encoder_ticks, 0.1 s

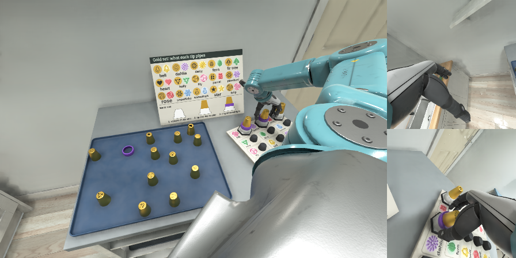R joints 94 96 -122 84 59 -76 127, 213 -720 884, 0 0 -100, -59 -81 0, 60, tips 15 9 124, 22 84 125, 4 84 126. L joints 124 26 -53 64 67 -115 31, 520 226 1426, 0 0 -100, -100 0 0, 96, tips 15 12 123, 21 -106 124, 4 -106 125. Torso joints 348. Base. Head -52 46. Camera 104 -63 1405, 43 -55 -72, -79 -62 0
3117,3146,655,3004,2719,1189,3495,60,15,9,124,22,84,125,4,84,126,3455,2341,1439,2782,2811,737,2401,96,15,12,123,21,-106,124,4,-106,125,348,0,0,2048,1457,2572

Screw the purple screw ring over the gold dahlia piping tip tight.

3084,3233,683,3099,2589,1321,3335,60,15,9,124,22,85,125,4,84,126,3455,2341,1439,2782,2811,737,2401,96,15,12,123,21,-106,124,4,-106,125,348,0,0,2048,1457,2572
